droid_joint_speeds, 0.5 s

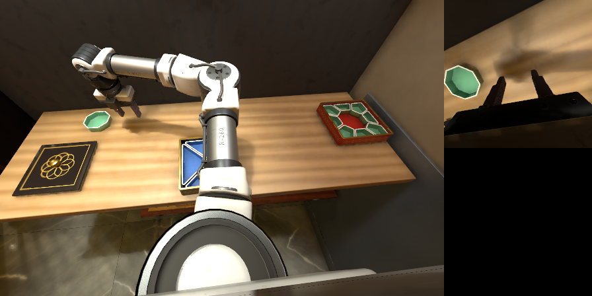R joints 12 97 -92 83 -92 88 81, 783 282 72, 16 -3 -99, -17 -99 0, 54. Torso joints 606. Base. Head -6 54. Camera 243 -8 548, 59 -6 -81, -10 -99 0

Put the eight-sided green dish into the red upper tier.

[-0.69, -0.04, -0.06, -0.83, -0.05, -0.04, -0.34, 0.51, 0.000, 0.000, 0.000, 0.000, 0.00, 0.00]
